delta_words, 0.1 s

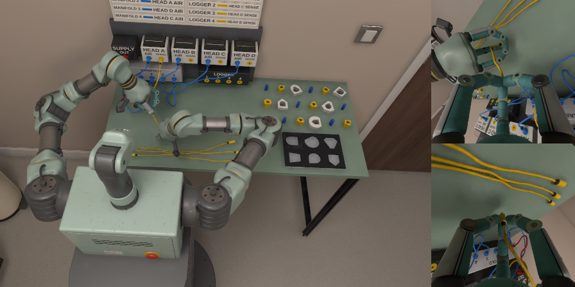R -156 1120 746, -40 84 38, -88 -47 11, 5, tips 0 -14 146, 10 7 146, -6 2 145. L -183 1005 778, 42 91 -1, -90 42 11, 0, tips 0 7 134, 6 -4 133, -6 -5 134. Base. Camera 2035, 4 85 53, 100 -5 0

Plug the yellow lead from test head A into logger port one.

R right 16 up 23 away 5 tipaway 5 ccw 5 tipright 9 close 5t500510495i488490493m511495493 L left 3 up 5 near 1 tipaway 0 open 52t500533513i528484512m471484512 B500500500
